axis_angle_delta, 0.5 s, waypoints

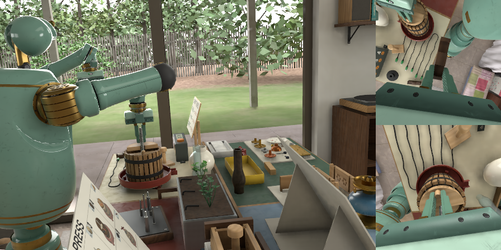R 466 -51 976, 0 0 -100, 84 -55 0, 14. L 418 193 1139, -18 -29 -94, -85 53 0, 21. Base. Camera -366 -1143 1332, 70 68 -22, 69 -72 -7

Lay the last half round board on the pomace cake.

right position: 0.1 0.2 -2.0; rotation: 0.06 -0.96 -0.26 0.1; gripper: 0.0
left position: 0.0 0.0 0.0; rotation: 0.57 -0.34 0.75 0.1; gripper: 0.0
base: 0.0 0.0 0.0
